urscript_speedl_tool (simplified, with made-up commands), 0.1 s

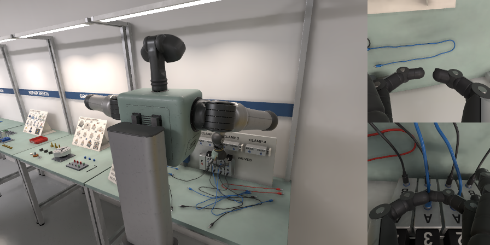R 202 686 1151, 9 97 23, -93 0 36, 0, tips 0 -8 128, 23 77 146, 0 5 131, -23 78 145. L -344 589 1378, 5 100 5, -66 0 75, 11, tips 0 15 129, 23 -101 130, 0 -14 131, -23 -101 130. Base. Camera 793, -2 31 95, 100 5 0

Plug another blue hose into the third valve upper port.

right: speedl(in_tool([0.000, 0.000, 0.000, 0.00, 0.00, 0.00]), a=5)
right: rq_move(255)
right: set_thumb([0.000, 0.000, 0.000])
right: set_index([0.000, 0.000, 0.000])
right: set_middle([0.000, 0.000, 0.000])
right: set_ring([0.000, 0.000, 0.000])
left: speedl(in_tool([0.000, 0.000, 0.000, 0.00, 0.00, 0.00]), a=5)
left: rq_move(232)
left: set_thumb([0.000, 0.000, 0.000])
left: set_index([0.000, 0.000, 0.000])
left: set_middle([0.000, 0.000, 0.000])
left: set_ring([0.000, 0.000, 0.000])
set_base([0.000, 0.000, 0.00])
